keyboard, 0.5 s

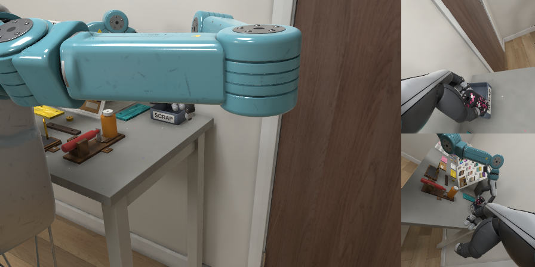R -36 315 754, 0 100 0, -43 -1 90, 45, tips 15 17 124, 23 77 125, 6 77 125. L -138 362 1046, -1 100 -1, -97 -1 -24, 35, tips 15 -22 124, 24 -73 125, 6 -72 125. Base. Camera 1277, 1 45 89, 100 -1 0

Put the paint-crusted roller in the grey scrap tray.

L> d31 f1 w19 q4 x15
